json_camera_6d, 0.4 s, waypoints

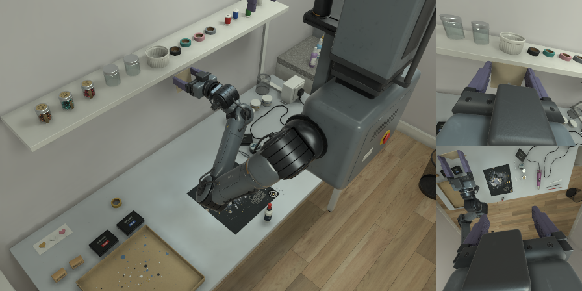R 142 -463 1279, -2 69 72, 70 -51 51, 94. L -122 -252 1444, -72 -43 55, 70 -51 51, 75. Base. Camera 1464, 2 -69 -72
{"right": {"position": [0.142, -0.463, 1.279], "rotation": [-0.717, -0.511, 0.474, 0.697, -0.509, 0.506], "gripper": 0.094}, "left": {"position": [-0.122, -0.252, 1.444], "rotation": [-0.060, -0.744, -0.666, 0.696, -0.509, 0.506], "gripper": 0.075}, "base": [0.000, 0.000, 0.000]}

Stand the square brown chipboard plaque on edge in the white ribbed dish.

{"right": {"position": [0.142, -0.464, 1.279], "rotation": [-0.717, -0.511, 0.474, 0.697, -0.509, 0.506], "gripper": 0.094}, "left": {"position": [-0.140, -0.328, 1.395], "rotation": [-0.055, -0.739, -0.672, 0.693, -0.512, 0.507], "gripper": 0.073}, "base": [0.000, 0.000, 0.000]}
